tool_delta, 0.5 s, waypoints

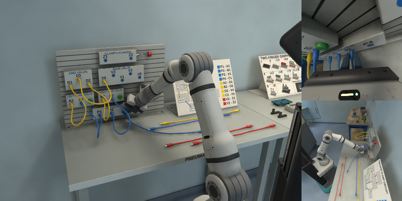R -136 537 1202, -64 64 42, 77 56 31, 13. Base. Camera 606, 0 37 93, 100 0 0

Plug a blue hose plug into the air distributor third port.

R510499509500502500487 B500500500
